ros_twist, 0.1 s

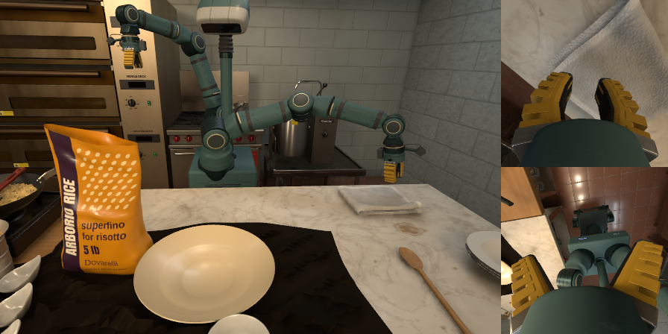R 390 48 448, 0 0 -100, 0 -100 0, 87. L -611 397 91, -16 7 -98, 78 62 -9, 32. Camera 5 1302 490, -8 -93 -36, -100 8 2

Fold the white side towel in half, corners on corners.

right_twist: {linear: {x: 0.000, y: 0.000, z: 0.000}, angular: {x: 0.00, y: 0.00, z: 0.00}}
right_gripper: {position: 0.087}
left_twist: {linear: {x: -0.025, y: 0.005, z: -0.017}, angular: {x: 0.13, y: 0.07, z: 0.70}}
left_gripper: {position: 0.031}
